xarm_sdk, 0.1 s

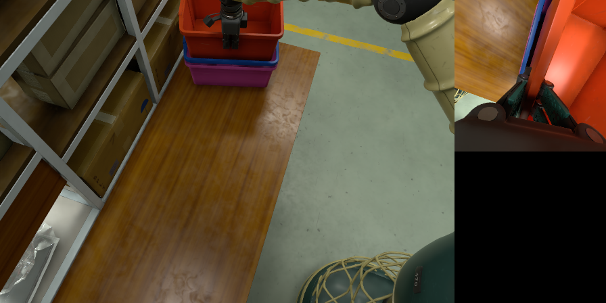R 853 -571 244, 4 -11 -99, 28 -95 12, 2. Camera 587 238 1109, 15 -43 -89, -94 -33 0
arm.set_servo_cartesian([852.8, -570.9, 243.9, 173.1, -0.2, 16.5])
arm.set_gripper_position(17)

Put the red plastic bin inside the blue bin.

arm.set_servo_cartesian([852.9, -571.2, 223.0, 172.6, -0.3, 16.5])
arm.set_gripper_position(0)
